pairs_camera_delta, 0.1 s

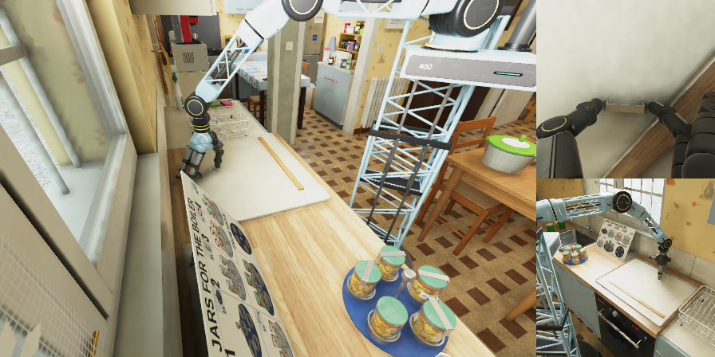R -256 -43 1022, -2 82 57, -63 44 -64, 75, tips 0 -50 176, 30 123 159, 0 48 178, -30 121 161. Camera 589, 2 -82 -57

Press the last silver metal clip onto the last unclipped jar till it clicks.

position x=+0 y=+1 z=+0 rotation rx=+0.0 ry=-0.1 rz=+0.1 grip=+1 thumb thumb_x=+0 thumb_y=+0 thumb_z=+0 index index_x=+0 index_y=+2 index_z=-2 middle middle_x=+0 middle_y=+0 middle_z=+0 ring ring_x=+0 ring_y=+4 ring_z=-4
